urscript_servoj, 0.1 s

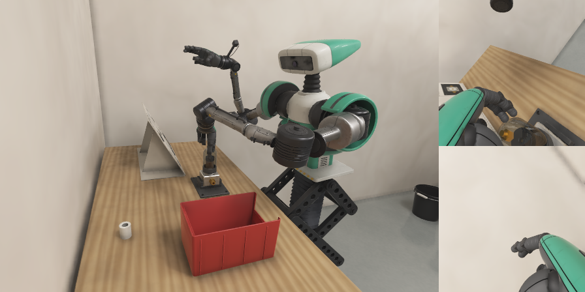R joints 19 55 43 136 -116 59 -92, 422 -319 521, 71 70 -6, 67 -65 37, 96, tips 15 -12 123, 23 106 124, 6 106 125, -10 40 66, -21 39 60. L joints 90 22 -79 90 111 -73 -48, 427 -69 153, 0 1 -100, 37 93 1, 60, tips 15 -9 124, 24 -84 125, 6 -84 125, -10 -40 66, -22 -39 59. Torso joints 258. Base. Camera 719 833 511, -32 -89 -33, -94 33 4
servoj([0.3339, 0.9595, 0.7460, 2.3735, -2.0257, 1.0284, -1.6051]) # right
rq_move(0) # right
set_thumb([0.015, -0.012, 0.123]) # right
set_index([0.023, 0.106, 0.124]) # right
set_middle([0.006, 0.106, 0.125]) # right
set_ring([-0.010, 0.040, 0.066]) # right
set_little([-0.021, 0.039, 0.060]) # right
servoj([1.5717, 0.3925, -1.3791, 1.5651, 1.9322, -1.2747, -0.8297]) # left
rq_move(95) # left
set_thumb([0.015, -0.009, 0.124]) # left
set_index([0.024, -0.084, 0.125]) # left
set_middle([0.006, -0.084, 0.125]) # left
set_ring([-0.010, -0.040, 0.066]) # left
set_little([-0.022, -0.039, 0.059]) # left
set_torso([0.258])
set_base([0.000, 0.000, 0.0000])

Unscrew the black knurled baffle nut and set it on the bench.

servoj([1.5718, 0.3999, -1.3804, 1.5758, 1.9234, -1.2627, -0.8065]) # left
rq_move(144) # left
set_thumb([0.015, -0.017, 0.124]) # left
set_index([0.024, -0.077, 0.125]) # left
set_middle([0.006, -0.078, 0.125]) # left
set_little([-0.021, -0.040, 0.059]) # left
set_base([0.000, 0.000, 0.0001])
